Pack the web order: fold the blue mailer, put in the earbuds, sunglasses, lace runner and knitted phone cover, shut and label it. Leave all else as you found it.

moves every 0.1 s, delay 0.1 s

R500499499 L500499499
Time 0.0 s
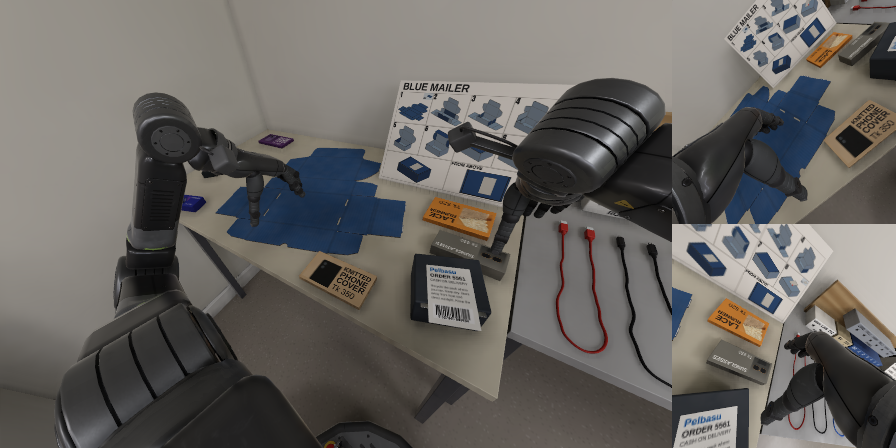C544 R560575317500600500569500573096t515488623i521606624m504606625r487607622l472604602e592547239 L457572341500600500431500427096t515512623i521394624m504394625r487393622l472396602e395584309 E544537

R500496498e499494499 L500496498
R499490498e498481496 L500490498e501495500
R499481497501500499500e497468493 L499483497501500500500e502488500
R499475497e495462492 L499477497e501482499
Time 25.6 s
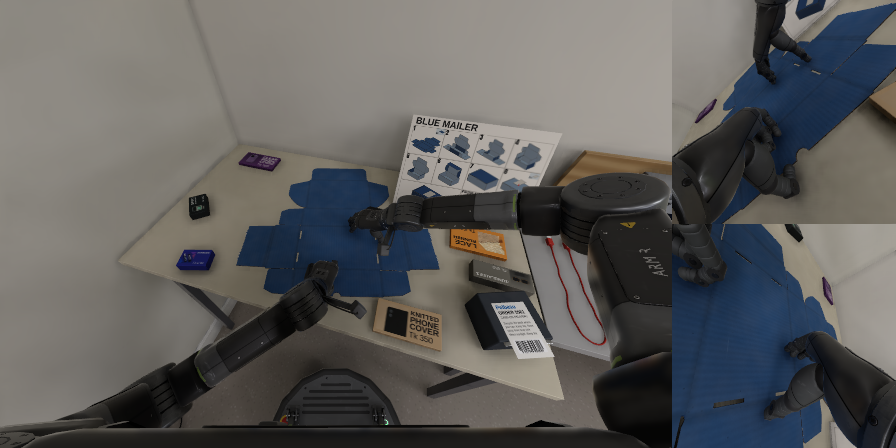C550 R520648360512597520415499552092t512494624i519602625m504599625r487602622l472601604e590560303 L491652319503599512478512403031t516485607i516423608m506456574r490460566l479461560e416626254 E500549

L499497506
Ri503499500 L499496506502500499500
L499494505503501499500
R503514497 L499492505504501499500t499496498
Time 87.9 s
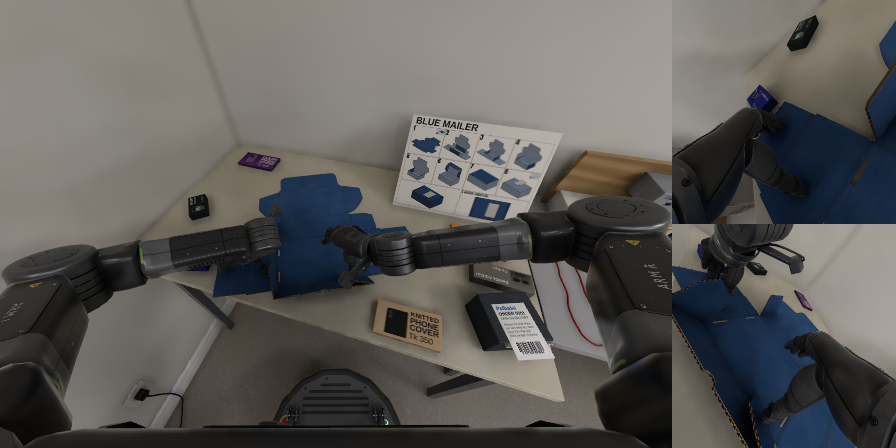C550 R497635330486598514439480576096t515490623i521606624m504606625r487607622l472605602e594567299 L430648333498600501596502474095t514508624i521399626m503398624r488399622l472399604e390583288 E500549

R499501499 Lt501497501
R506488512501500500500t502499499 Lt501493502i500502501m501503502
R514476523503500501500t503499500 Lt501489502i500504501
R524472525504501501500t502501501
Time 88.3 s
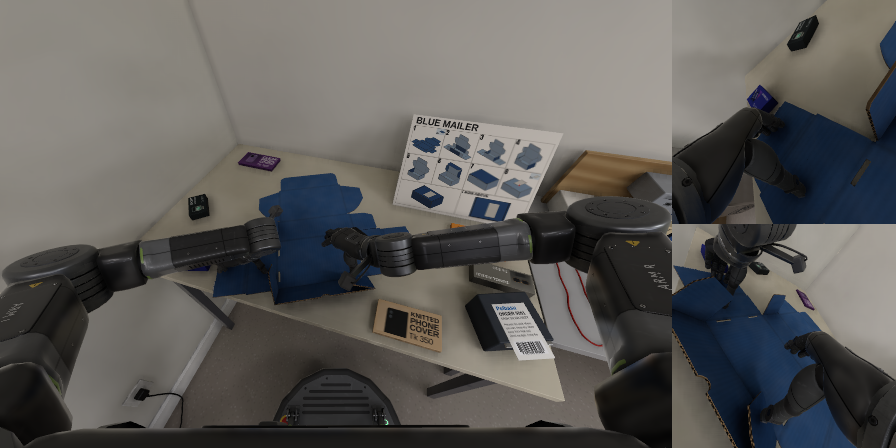C550 R498633332486598514438480576096t517490623i521606624m504606625r487607622l472605602e594567299 L430648333498600501596502474094t514508624i521399626m503398624r488399622l472399604e390583288 E500549

R530473520505500501500t499500501e524476486 Lt501490502
R531470509505500501500t498499500 Lt501492502i500501500
R528467498504501501500t497498500 Lt501494501i500499500m501503501
R515474483504503501500 Lt501496501
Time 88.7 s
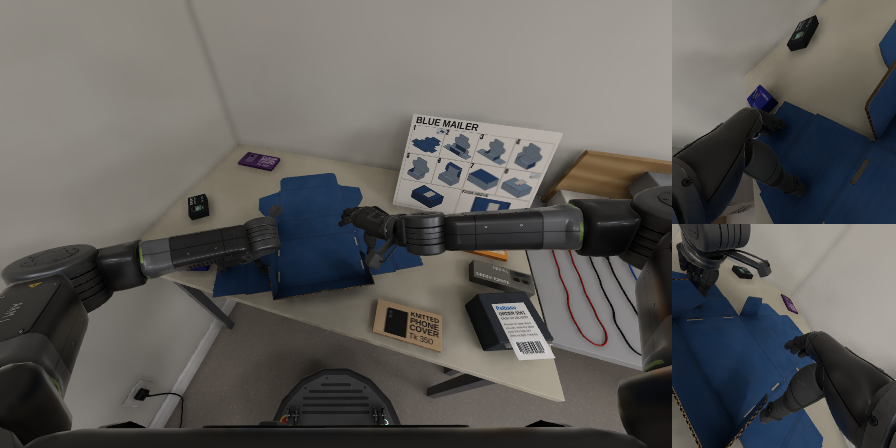C550 R510621338484597520439474575096t516489623i521606624m504606625r487607622l472605602e604557293 L430648333498600501596502474093t514507624i521401626m503398624r488399622l472399604e389583288 E500549

R502485470505506502500 Li500499500
R489500458505509504500e499528496 Lt501497501i500499500m501502501
R481510455505511505500e487538506 Lt501496501
R479523465504509504500e479542510 Lt501494501m500503501
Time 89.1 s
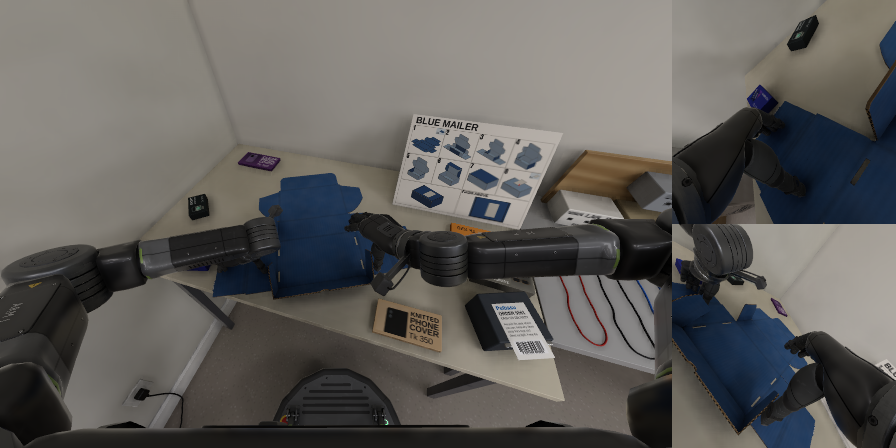C550 R510616325482594529448466578096t515488623i521606624m504606625r487607622l472605602e609560287 L430648333498600501596502474094t514507624i521400626m504398624r488399622l472399604e389583288 E500549

R481534480503506503500e478542507 Lt501492501i500501500
R485540494501503501500 Lt501492502
R487538503 Lt501493502
R489519516 Lt501495502i500498500
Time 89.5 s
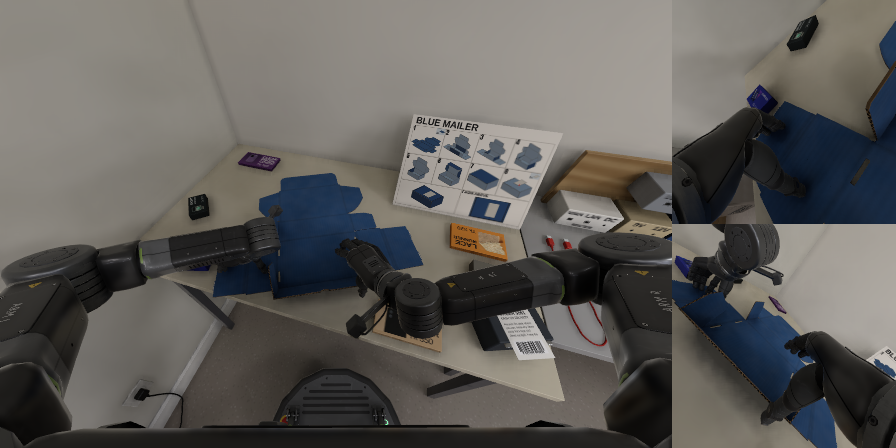C550 R503630317481592533455462581096t515488623i521606624m504606625r487607622l472605602e602577290 L430648333499600501596502474093t514508624i520402627m503398624r488399622l472399604e390583288 E500549

R490500524e491494510
R492490529e493486512 Lt501493502
R493490529e494486511 Lt501492502i500501500m501503502
R494491528 Lt501493502
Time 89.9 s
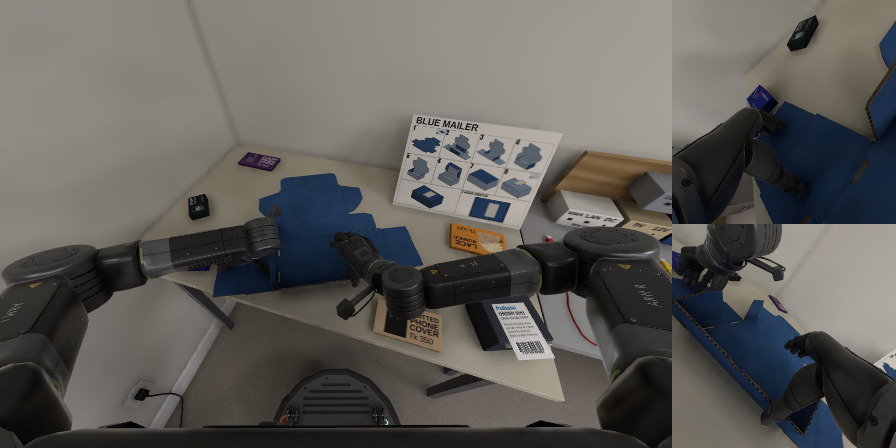C550 R500631327482593533455462581096t515487623i521606624m504606625r487607622l472605602e597577293 L430648333498600501596502474093t514507624i520400626m503398624r488399622l472399604e390583288 E500549

R495492526 Lt501494501i501500500
R496496518t500502501 Lt501495501
R498498508
R501498498t500503501 Lt501495501m501502501
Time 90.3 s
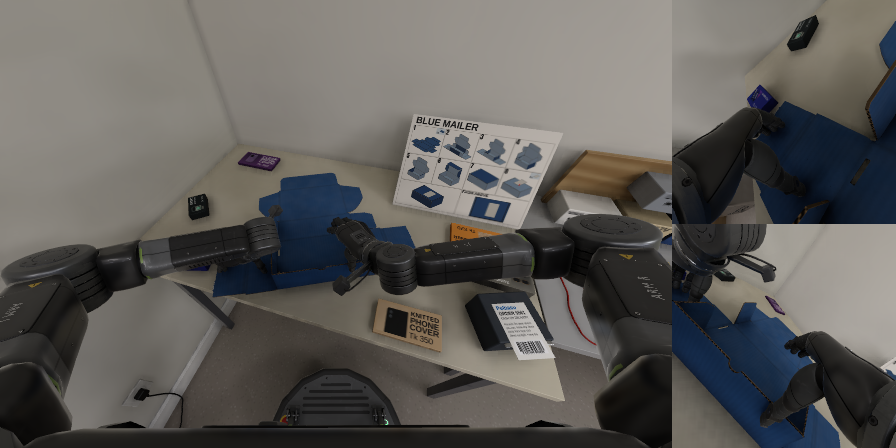C550 R498628335482593533455462581096t515486622i521606624m504606625r487607622l472605602e595573296 L430648333498600501596502474094t514508624i521400626m503398624r488399622l472399604e390583288 E500549

R503495494 Lt501496501i500499500
R505488492t500503501 Lt501497501
R507478493e509485498 Li500499500
R508468494e511477498 Lt501498501i500499500
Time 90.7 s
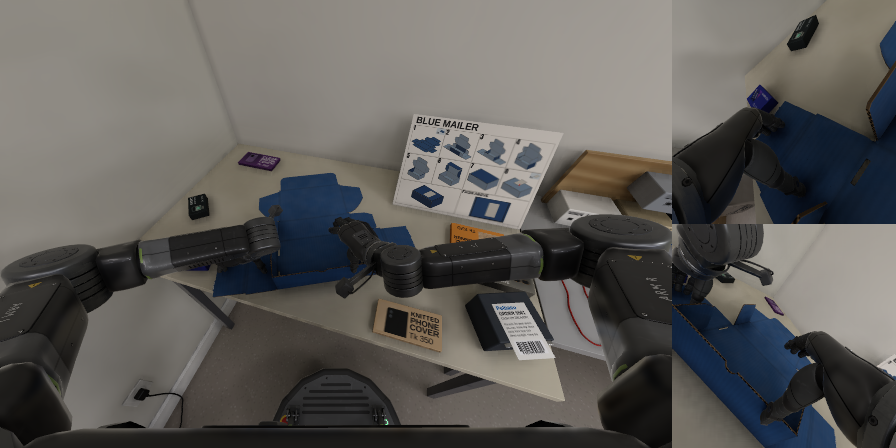C550 R500624332481593533455462581096t515488623i521606624m504606625r487607622l472605602e597573295 L430648333498600501596502474094t514508624i521399626m504398624r488399622l472399604e390583288 E500549

R508465495e511475498 Lt501496501
R505475497t500499500 Lt501493502i500501501m500503502
R502491499 Lt501490502i500503501
hold
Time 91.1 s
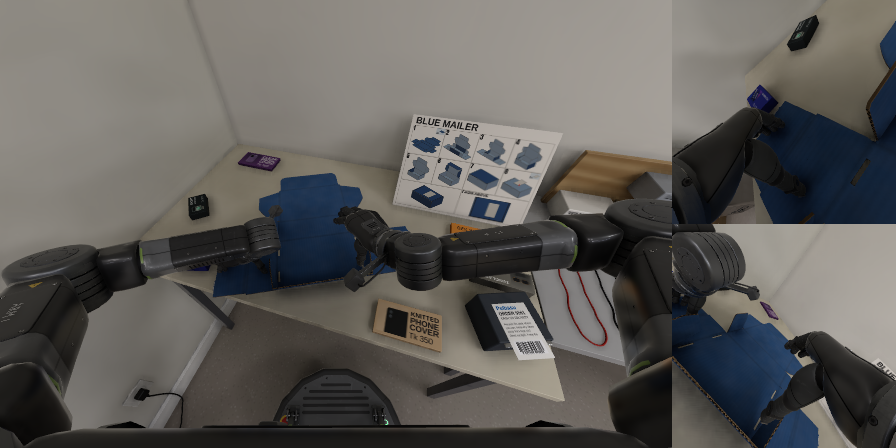C550 R503613330481592533455462581096t515489623i521606624m504606625r487607622l472605602e601564294 L430648333498600501596502474094t514508624i521400626m504398624r488399622l472399604e390583288 E500549

Lt501491502i500502501
hold
R501503509496507500500t500507501i500491501m500495500r500495500l500496502 L499504498t502482502i500506501m501509501r500505500l500504502
R507509523488521502500t500512501i500485501m500489500r500489500l501492504 L499490498t502469502i499512502m501513501
